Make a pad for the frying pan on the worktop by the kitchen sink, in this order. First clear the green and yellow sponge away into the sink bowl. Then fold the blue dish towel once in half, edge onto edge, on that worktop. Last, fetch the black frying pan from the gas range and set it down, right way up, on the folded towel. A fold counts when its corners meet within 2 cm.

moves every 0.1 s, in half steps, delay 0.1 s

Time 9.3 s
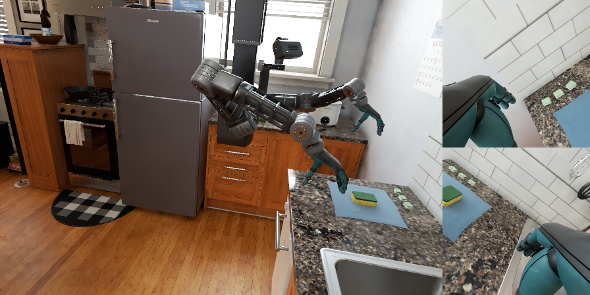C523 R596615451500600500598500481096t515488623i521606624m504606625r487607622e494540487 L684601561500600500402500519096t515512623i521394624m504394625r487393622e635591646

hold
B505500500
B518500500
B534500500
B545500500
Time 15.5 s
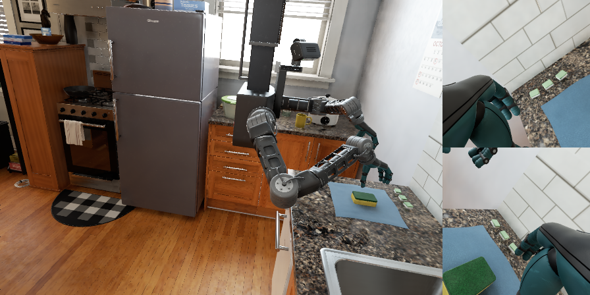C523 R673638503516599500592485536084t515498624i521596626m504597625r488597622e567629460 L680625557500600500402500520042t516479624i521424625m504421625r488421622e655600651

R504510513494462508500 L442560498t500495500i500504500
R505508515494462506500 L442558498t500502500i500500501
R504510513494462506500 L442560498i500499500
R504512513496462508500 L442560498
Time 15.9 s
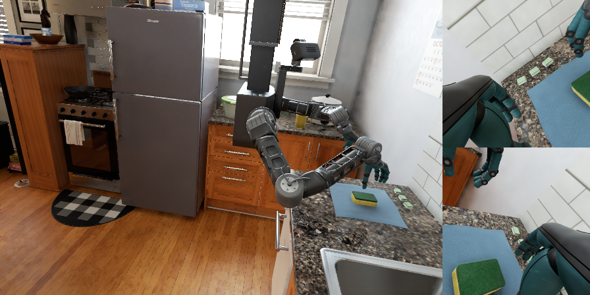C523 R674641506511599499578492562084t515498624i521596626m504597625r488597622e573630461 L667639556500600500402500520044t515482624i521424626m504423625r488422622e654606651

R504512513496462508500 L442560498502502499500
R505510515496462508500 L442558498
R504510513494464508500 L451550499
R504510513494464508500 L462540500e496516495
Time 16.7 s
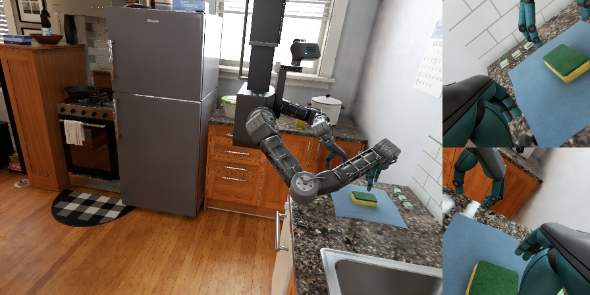C523 R675645512501600495538504592084t515498624i521596626m504597625r488597622e589630469 L655652556500600500402500521045t515483624i521423625m504423625r488422622e653614650

R502508512496466506500
R501508510496472506500
R503504508497484503500
hold
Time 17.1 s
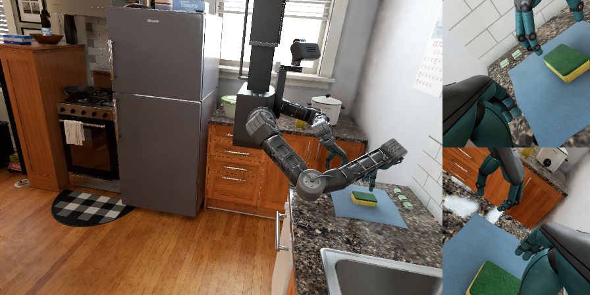C523 R676646514499600493519507598084t515498624i521596626m504597625r488597622e595629472 L655652556500600500402500521045t515483624i521423625m504423625r488422622e653614650

hold
hold
R500530500t500503500m500499500r500497500
R501558502t500508501i500497500m500498500
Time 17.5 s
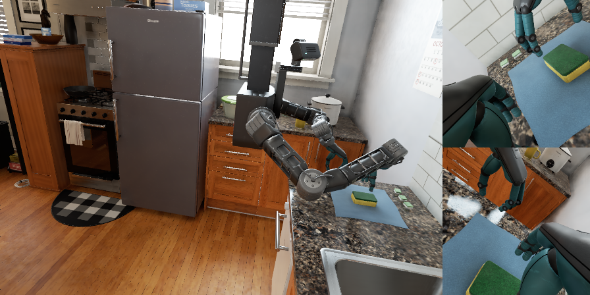C523 R676650514499600493519507598082t515499624i521596626m504596625r488595622e594629472 L655652556500600500402500521045t515483624i521423625m504423625r488422622e653614650

R499572503501498502500t500502500i500499500m500499500
R499562503t500505500i500497500m500498500
R500558500500500500500t499500500i500501500m500499500
R500552500t500498500i500499500m500498500
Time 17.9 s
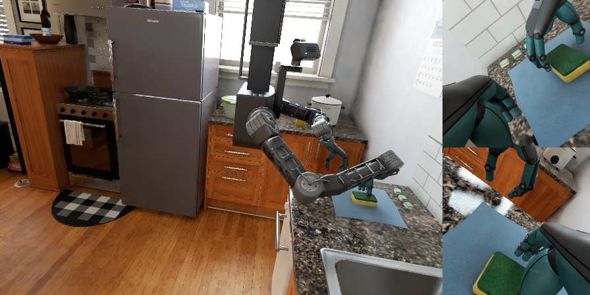C523 R676661514498600493519507598076t515504625i521594626m504594625r488594622e592634473 L655652556500600500402500521045t515483624i521423625m504423625r488422622e653614650

R498536501m500499500
R500512500
hold
Rt500505500i500496500m500494500r500494500
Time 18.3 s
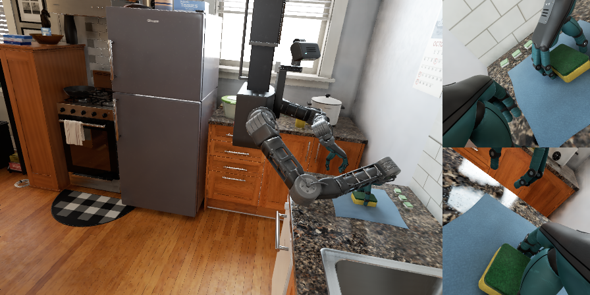C523 R676666514499600493519507598077t515501625i521593626m504593625r488594622e591635473 L655652556500600500402500521045t515483624i521423625m504423625r488422622e653614650

Rt500511500i500489500m500488500r500488500
Rt500511500m500488500r500488500
Rt500510500i500490500m500490500r500490500
R500500500t500503500i500496500m500495500r500495500
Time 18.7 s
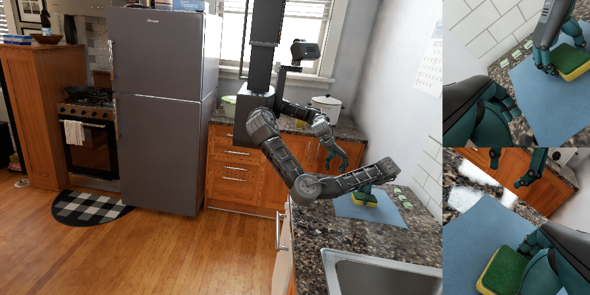C523 R675666514499600493519507598056t516510625i521582626m504581626r488581622e591635473 L655652556500600500402500521045t515483624i521423625m504423625r488422622e653614650

Rt500503500i500496500m500496500r500496500
Rt499501500i500499500m500499500r500495500
Rt500506499i500497499m500498499
Rt500511499i500494499m500497499
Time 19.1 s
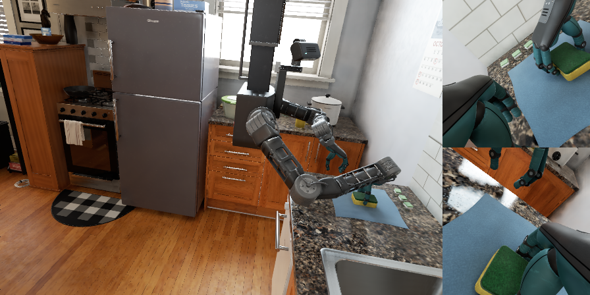C523 R675666514499600493519507598056t516509625i521580626m504580625r488578622e591635473 L655652556500600500402500521045t515483624i521423625m504423625r488422622e653614650

Rt500513499i500493499m500496499r500497500
R500496500t500512499i500493499m500495499r500496500
R500470500t500512499i500493500m500494500r500495500
R500440500r500495500
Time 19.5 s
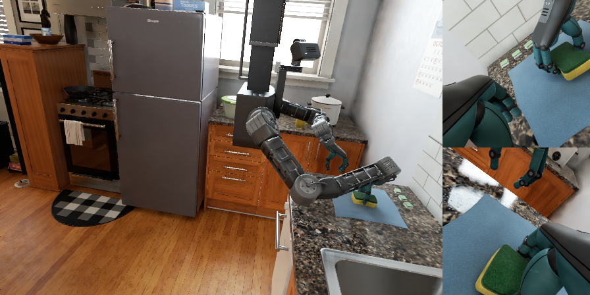C523 R675662514498600493519507598046t516515624i521576625m504576625r487575622e591635473 L655652556500600500402500521045t515483624i521423625m504423625r488422622e653614650

R502426499t499511499i500494500m500495500r500495499
R502432499t499509499r500495499
R500458500t499507499i500496499r500495499
Rt499505500r500495500
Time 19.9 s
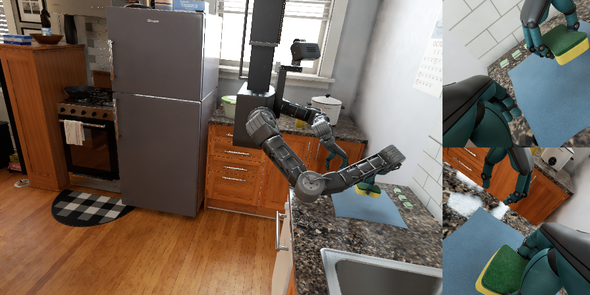C523 R676651514499600493519507598043t516516624i521574625m504574625r487572622e594631473 L655652556500600500402500521045t515483624i521423625m504423625r488422622e653614650

R498498501t499504500i500498500
Rt499504500
Rt499505500
R498502488500506500500t499505500i500498500
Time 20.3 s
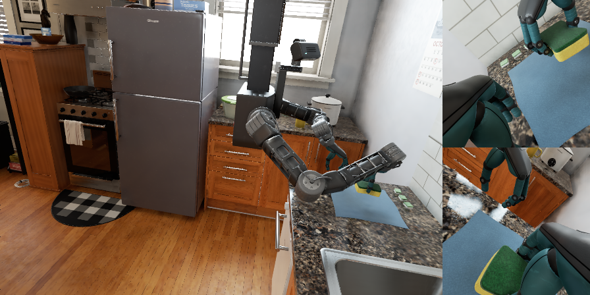C523 R675651514499600493519507598046t516513625i521575626m504574625r487571622e594631472 L655652556500600500402500521045t515483624i521423625m504423625r488422622e653614650

R491502461500516500500t499505500
R482502434500528500500
R477502417500536500500i500498500m500499500
R475502411500538500500t499506499
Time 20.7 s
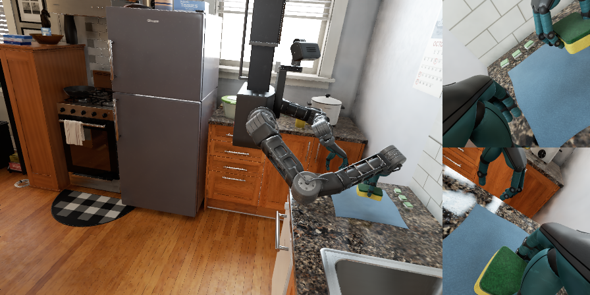C523 R672651503497600493535507593048t516511625i521575626m504574625r487571622e586630467 L655652556500600500402500521045t515483624i521423625m504423625r488422622e653614650

R477502411500540500500e434480459
R477502411500540500500
R477502411498540501500t500506500
R475502411499540503500
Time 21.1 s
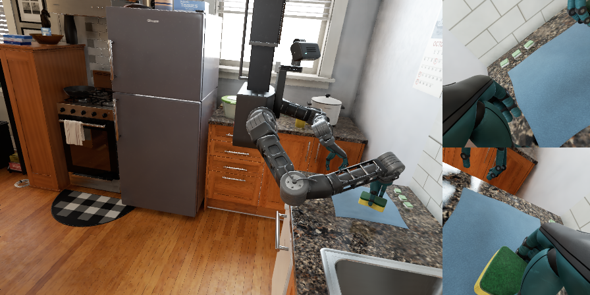C523 R667651483495600494563508577049t516511625i521575626m504574626r487571622e572626459 L655652556500600500402500521045t515483624i521423625m504423625r488422622e653614650

R477500411500540500500
R477500411500540500500
R476502409500540500500
R477502411498540501500
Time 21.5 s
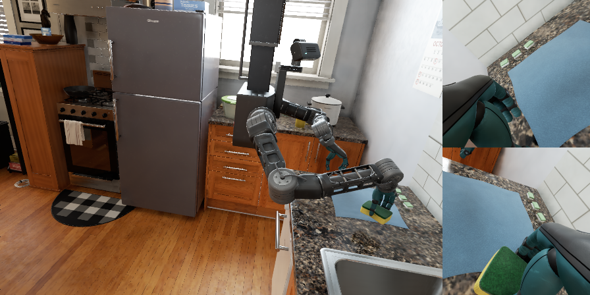C523 R662652464493600496582508557049t516511625i521575626m504574626r487571622e561621455 L655652556500600500402500521045t515483624i521423625m504423625r488422622e653614650

R475502411498540501500
R475502411500540500500
R476502409500540500500
R477502411500540500500
